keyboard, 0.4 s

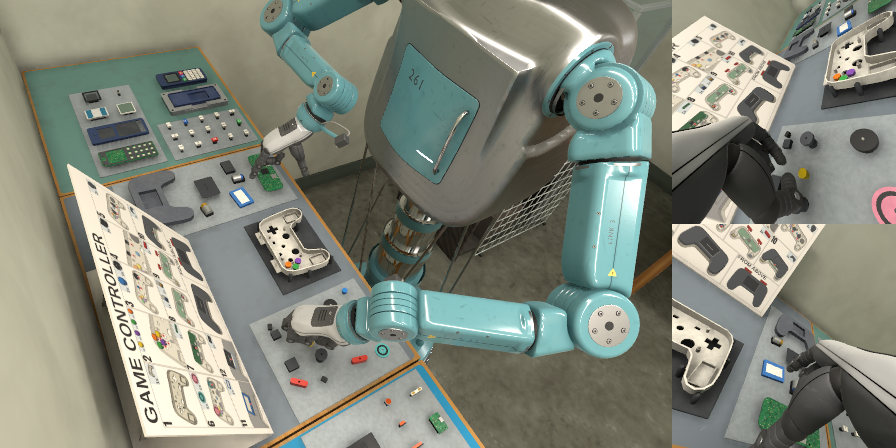R -22 687 718, 0 100 -1, -97 0 -23, 72, tips 15 -12 123, 15 105 124, 6 44 74. L 65 725 340, 0 100 0, 98 0 -22, 5, tips 18 -32 106, 18 -62 108, 7 -43 74. Base. Camera 756, 12 76 64, 99 -15 0

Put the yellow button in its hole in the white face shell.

L> d1 f2
